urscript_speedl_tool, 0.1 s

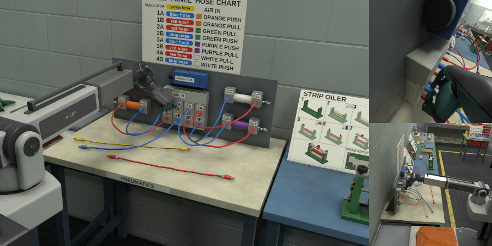R -62 605 1619, 1 94 34, 96 9 -28, 0, tips 18 35 105, 19 61 103, 7 32 69, -8 29 64, -18 31 56. Base. Camera 719, 2 38 93, 100 -4 0

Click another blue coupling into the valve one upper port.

speedl(in_tool([-0.029, -0.016, -0.091, 0.06, -0.02, -0.16]), a=5)
rq_move(241)
set_thumb([0.000, -0.007, -0.020])
set_index([-0.001, 0.021, 0.001])
set_middle([0.000, 0.000, 0.020])
set_ring([-0.010, 0.010, 0.041])
set_little([0.003, -0.010, 0.042])
set_base([0.000, 0.000, 0.00])
